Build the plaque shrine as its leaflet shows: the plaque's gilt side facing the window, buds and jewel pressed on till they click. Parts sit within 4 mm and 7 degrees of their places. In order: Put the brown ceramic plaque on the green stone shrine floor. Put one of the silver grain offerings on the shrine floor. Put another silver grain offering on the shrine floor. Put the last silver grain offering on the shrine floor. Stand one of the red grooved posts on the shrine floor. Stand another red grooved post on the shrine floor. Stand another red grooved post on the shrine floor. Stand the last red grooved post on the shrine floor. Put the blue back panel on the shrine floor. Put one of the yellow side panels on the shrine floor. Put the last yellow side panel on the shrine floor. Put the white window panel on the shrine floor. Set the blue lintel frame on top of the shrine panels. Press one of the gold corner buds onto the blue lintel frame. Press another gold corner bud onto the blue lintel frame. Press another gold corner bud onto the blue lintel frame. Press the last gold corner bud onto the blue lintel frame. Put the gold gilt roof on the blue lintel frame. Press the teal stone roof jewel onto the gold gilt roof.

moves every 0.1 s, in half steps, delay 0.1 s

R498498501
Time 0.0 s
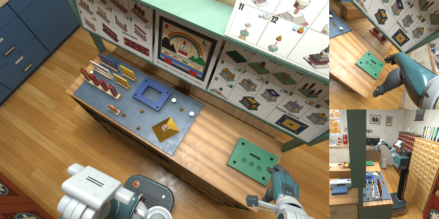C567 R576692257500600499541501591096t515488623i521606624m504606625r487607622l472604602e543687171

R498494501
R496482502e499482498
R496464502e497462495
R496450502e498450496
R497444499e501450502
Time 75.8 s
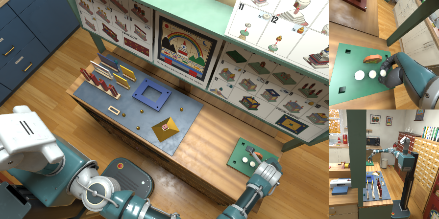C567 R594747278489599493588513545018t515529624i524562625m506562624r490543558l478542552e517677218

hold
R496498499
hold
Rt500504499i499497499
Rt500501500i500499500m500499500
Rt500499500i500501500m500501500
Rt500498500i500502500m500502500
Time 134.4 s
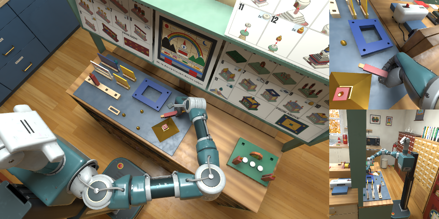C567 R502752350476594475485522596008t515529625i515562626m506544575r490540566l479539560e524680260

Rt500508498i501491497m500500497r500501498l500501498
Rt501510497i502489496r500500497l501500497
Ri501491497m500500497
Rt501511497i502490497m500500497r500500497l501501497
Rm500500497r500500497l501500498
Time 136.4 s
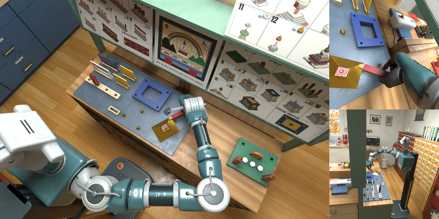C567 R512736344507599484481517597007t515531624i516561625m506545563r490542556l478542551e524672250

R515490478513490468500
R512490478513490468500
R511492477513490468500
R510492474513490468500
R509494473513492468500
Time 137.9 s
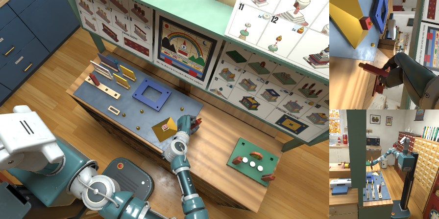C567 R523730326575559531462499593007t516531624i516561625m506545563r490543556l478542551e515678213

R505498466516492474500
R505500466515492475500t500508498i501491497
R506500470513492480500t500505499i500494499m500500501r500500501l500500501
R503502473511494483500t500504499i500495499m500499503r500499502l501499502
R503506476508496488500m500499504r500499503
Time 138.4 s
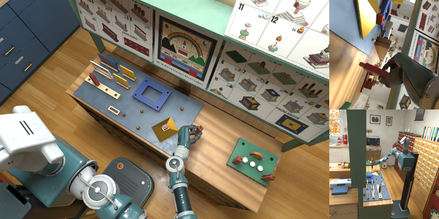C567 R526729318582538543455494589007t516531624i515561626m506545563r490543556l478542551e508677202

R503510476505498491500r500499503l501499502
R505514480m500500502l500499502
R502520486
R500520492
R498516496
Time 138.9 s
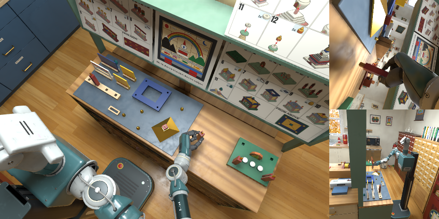C567 R527733313583532546454494588007t516530624i515561626m506544567r490541559l478540554e504677198

R499510499
hold
hold
R496498502t499504499i501494498m500500501r500500501
hold
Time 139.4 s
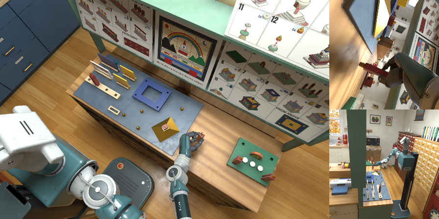C567 R527735312583532546454494588007t516530624i515561626m506544567r490541559l478540554e505677199

hold
hold
hold
R497500500497500497500
R497502500494500495500
R497502500494500495500
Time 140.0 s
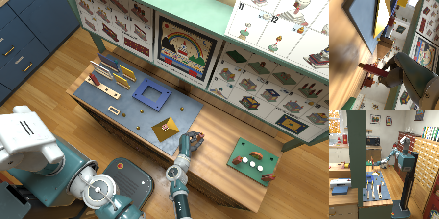C567 R527735313583532545454495588007t516530624i516561625m507544567r490541560l478540554e505677199

R497502500496500496500
R497504500
R497506500
R497506500
R497506500
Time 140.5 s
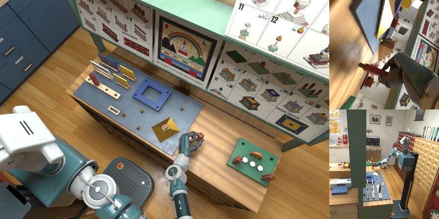C567 R527736312584531544454499589007t516530624i516561625m507544567r490541560l478540554e506677200

R497506500
R497506500
R497498500t501506499
hold
hold
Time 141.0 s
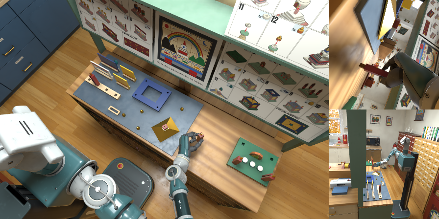C567 R527737312584531544454499589007t514530624i515561625m507544567r490541560l478540554e506677201

Rr500500499
hold
hold
Rt500503499i500497499
Rt500501500i500499500
Rt500499500i500501500r500500501
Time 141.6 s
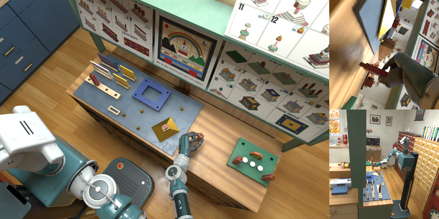C567 R527737312584531544454499589007t515530624i515561626m507544567r490541560l478540554e506677200

Rt500498500i500501500
Rt500498500i500502500
Rt500497500i500503500
R497498500t500493500i500509500m500500502r500500501l500500502
Rt500488500i500513500m500499503r500499503
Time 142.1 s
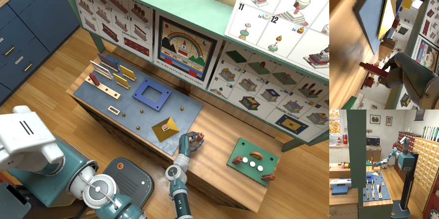C567 R527737312584531544454499589011t515527625i516563626m507544568r490541560l478540554e506677200

Rt500490500i500512500m500499505r500499504l500500503
Rt500494500r500499503
Rm500500503r500500502l500500502
Rr500500502
hold
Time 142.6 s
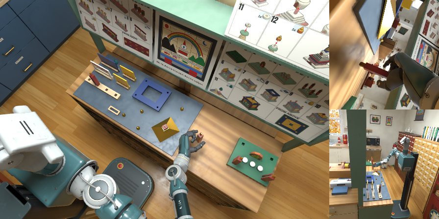C567 R527737312584531544454499589029t515516625i516577626m507543573r491540565l478540558e506677200

Rm500500501l501499501
Rl501499501
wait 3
R493494499
R486488495
R478484491
R474482490
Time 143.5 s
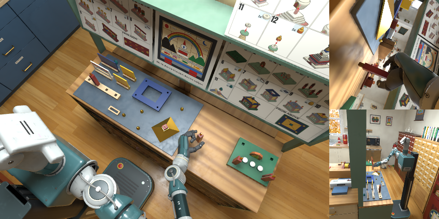C567 R526736312584531544454499589029t515516625i516577626m507543574r491540566l479539559e506677199

R473480488
R476478488
R478482491
R486490495
hold
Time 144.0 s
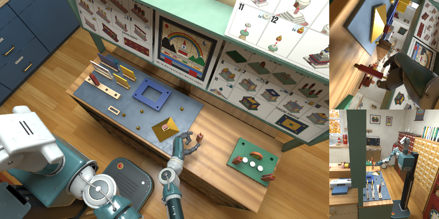C567 R520731309584531544454499589029t515516625i516577626m507543574r491540566l479539559e502676195

hold
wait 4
R497500503
hold
hold
hold
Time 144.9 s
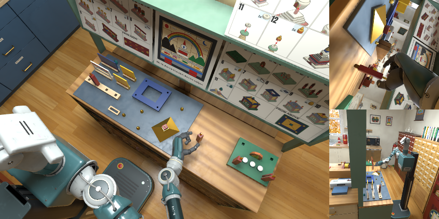C567 R520731309584531544454499589029t515516625i516577626m507543574r491540566l479539559e502676195

R499492504499502507500
R499486507498506514500
R499478510495508523500
R499476510493510531500
R500470511491512536500
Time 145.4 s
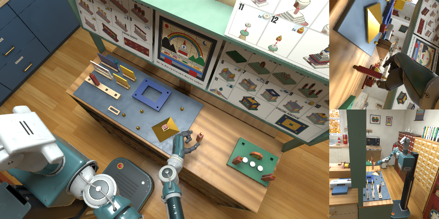C567 R520730310582540541457497590029t515516625i516577626m507543574r491540566l479539559e502675195

R502470513491512538500
R502470513489512541500
R503472514489512541500
R502474513487510543500
R506476511487508543500
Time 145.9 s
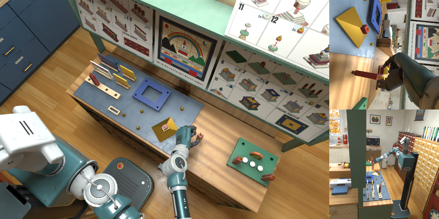C567 R521723312567569527469493595029t515516625i516577626m507543574r491540566l479539559e504673197

R505476510487506543500
R505478510487506543500
R505480510486504542500
R507482510484502543500
R509484508484498543500
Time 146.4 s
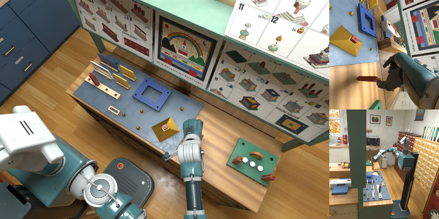C567 R522719314538591514477495597029t515516625i516577626m507543574r491540566l479539559e509674204

R510488507483496542500
R513492504483492539500
R513494504483488539500
R514500502484484537500
R514504500486480536500
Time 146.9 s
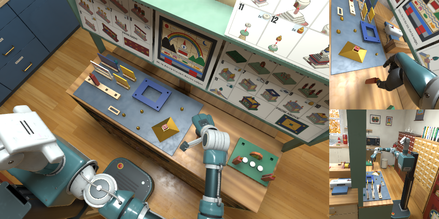C567 R524717315502600500472501596029t515516625i516577626m507543574r491540566l479539559e515677214

R516510498487478532500
R514512497488476527500e522506553
R511512497491476522500e517506549
R510510495494478519500
R507510496493482513500
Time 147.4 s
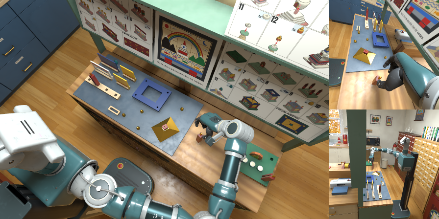C567 R528719315476596486453501588029t515516625i516577626m507543574r491540566l479539559e521680228

R504508496496488507500
R500506497499492504500
R500504497499494504500
R499502499499496501500
hold
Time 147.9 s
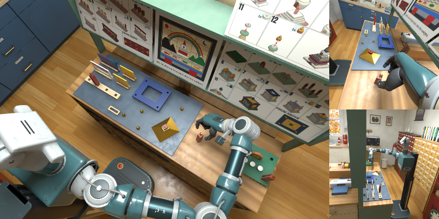C567 R529721314470593481444499583029t515516625i516577626m507543574r491540566l479539559e522682233

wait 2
R497498500
hold
Rt500497500i500504500m499500504
Rt500489501i502514501m499502521
Rt500479500i505521500m498524542
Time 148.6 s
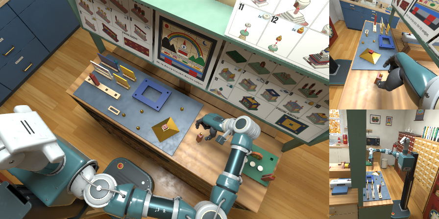C567 R529721314470593480443500582031t515515625i516579626m506543577r491540566l479539559e522682234

Rt500476498i506520499m500555545
Rt500482498i506512499m501554530
Rt500490498i504509498m502538510
Rm501519500
hold
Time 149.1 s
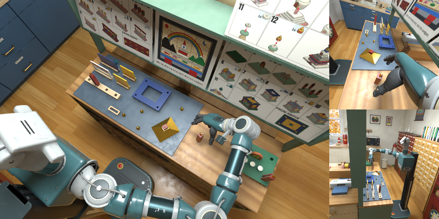C567 R529721314470593480443500582096t515488623i523604625m506599626r491540566l479539559e522682234

R497500500t500502501i500498501m500497500
R496512499t500508501i500492500m500488500
R494526497t500511501i500489500
R494532497t500514501i500490500m500489500
R496532499i500490500m500488500
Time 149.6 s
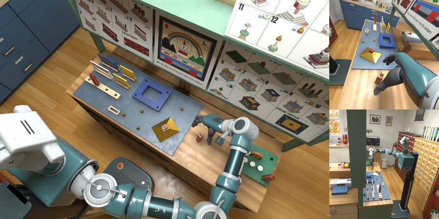C567 R529725314470593480444500583083t515495624i523594626m506594625r491540566l479539559e522682234

R496530499i500488500m500488500
R497526500t500502498i500490500m500488500
R497518500t500507499i500490500m500488500
R497510500t500510500i500490500m500495500
R496504499t500511500i500495500m500495500
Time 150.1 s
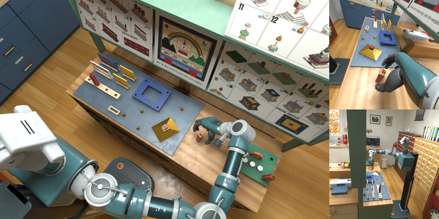C567 R529731314470593480443500582054t515508624i523579626m506576626r491540566l479539559e522684233

R496502499t500512500i500495500
Rt500502499i500498499m500496499
Rt500505499i500494499m500495499r499500498l500500498
Rt500502500i500499500m501500500r499500500l500500501
Ri500499500m500499500l500500501
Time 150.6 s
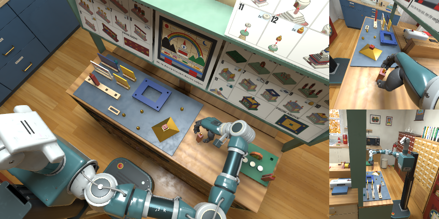C567 R529732313470593480443500582037t515518624i523570625m506570625r490540565l479539558e522684233

Rt500507500i500498500m500499500r500500499l500500499
Rt500500501i500501500m500501500r501500500l501500500
Rt500500501l500500501
R497498497t500498500r500500501l500500501
Rm500501500
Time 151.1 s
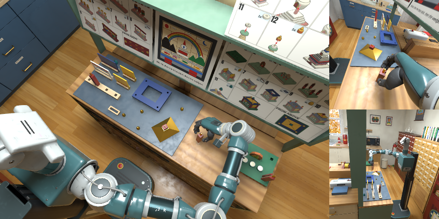C567 R529732313470593480443500582035t515521625i523571625m507572625r491540566l479539560e522684233

hold
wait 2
Rt500505500i500496500m500495500
hold
Ri500496500
Rt500504500i500496500m500495500
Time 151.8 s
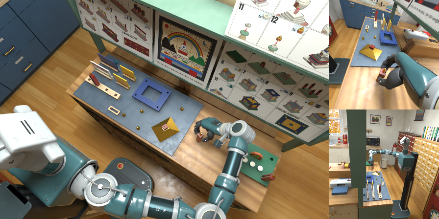C567 R529732313470593480443500582028t515525624i523568625m506568625r490540566l478539560e522684233

Rt500504500i500496500m500495500
Rt500504500i500496500m500495500
Rt500504500i500495500m500495500
Rt500504500i500495500m500495500
Rt500499500i500495500m499500500
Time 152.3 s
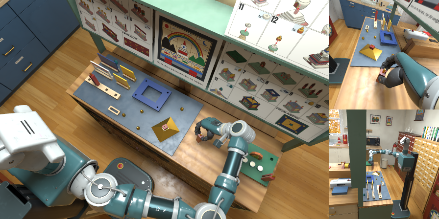C567 R529732313470593480443500582018t515529625i523563625m507562626r490540566l478539560e522684233

Rt500503499i500499499m500499499
R497500500t500508498i500498499m500497498r500500498l500500499
Rt501513497i500498499m500495498r500500497l501500497
Rt501511497i499497499
Ri499495498m499494498r500500497
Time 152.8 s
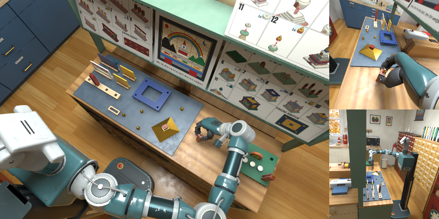C567 R529732313470593480443500582016t515531624i524562625m506562625r490540564l479539558e522684233

Rr500500497l501501498
Rm500494498l501500498
Rm500495498r500500497l500500498
Ri500496499l500500498
hold
Rr500501498l500501498
R497490500t501516495i499493498m500493497
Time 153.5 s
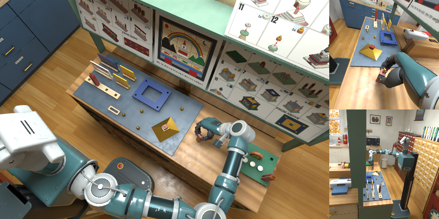C567 R529732313470593480443500582016t515530624i524561625m506561625r490540559l479540554e522684233

R496472499t502520494i498491497m500491496l500501498
R504460498r500501499
R517456497m499490496l500501499
R525464496500508500500r499501499l500501499
R527478495500520500500
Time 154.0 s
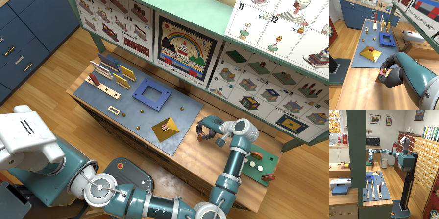C567 R530725313471594480444500583015t516531624i523561625m507561625r490541557l478541552e522683234

R525486494500532500500
R525488494500536500500r500502499
R525490494500538500500
R525492494500542500500
R525492494501546499500
